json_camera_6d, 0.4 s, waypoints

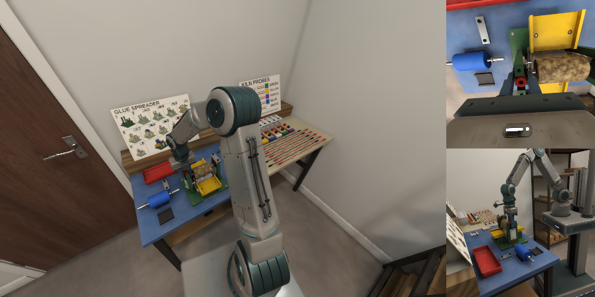R -186 128 751, 0 75 67, 85 -35 39, 27. Base. Camera 1543, 0 -75 -66
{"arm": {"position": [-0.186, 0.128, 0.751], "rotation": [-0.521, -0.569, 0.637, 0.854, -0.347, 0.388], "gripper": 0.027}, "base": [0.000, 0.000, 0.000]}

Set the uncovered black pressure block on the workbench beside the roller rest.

{"arm": {"position": [-0.186, 0.115, 0.739], "rotation": [-0.520, -0.570, 0.636, 0.854, -0.348, 0.387], "gripper": 0.000}, "base": [0.000, 0.000, 0.000]}
